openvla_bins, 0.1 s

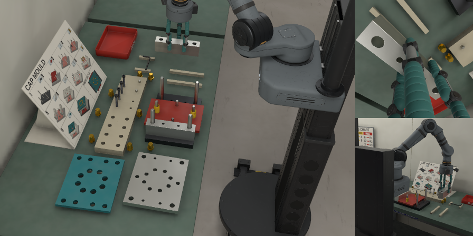R 0 -294 1935, -5 71 70, -15 69 -71, 52. Base. Camera 1304, 4 -72 -70

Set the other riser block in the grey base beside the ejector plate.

129 137 114 128 128 128 86 128 128 128
